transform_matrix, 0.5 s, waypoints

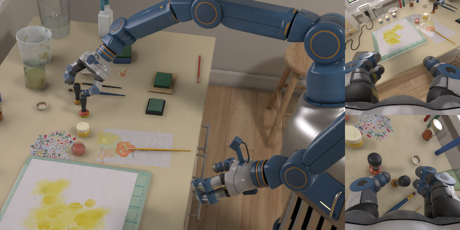R 502 -704 74, 76 -2 -65, 27 -90 35, 44, tips 0 -34 116, 15 32 118, -15 32 118. L 517 -55 214, 43 -75 -50, -90 -41 -14, 76, tips 0 50 116, 15 -48 117, -15 -49 117. Camera 1175 610 1142, -49 -61 -63, -80 60 5
right matrix: 0.585 0.273 0.764 0.502 0.445 -0.896 -0.021 -0.704 0.678 0.352 -0.645 0.074; gripper: 0.044; thumb: 0.000 -0.034 0.116; index: 0.015 0.032 0.118; middle: -0.015 0.032 0.118
left matrix: 0.097 -0.900 0.426 0.517 -0.511 -0.412 -0.754 -0.055 0.854 -0.144 -0.500 0.214; gripper: 0.076; thumb: 0.000 0.050 0.116; index: 0.015 -0.048 0.117; middle: -0.015 -0.049 0.117

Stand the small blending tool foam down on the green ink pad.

right matrix: 0.585 0.273 0.764 0.503 0.444 -0.896 -0.021 -0.705 0.678 0.352 -0.645 0.075; gripper: 0.007; thumb: 0.000 -0.016 0.116; index: 0.015 0.015 0.117; middle: -0.015 0.015 0.118
left middle: -0.015 -0.048 0.117
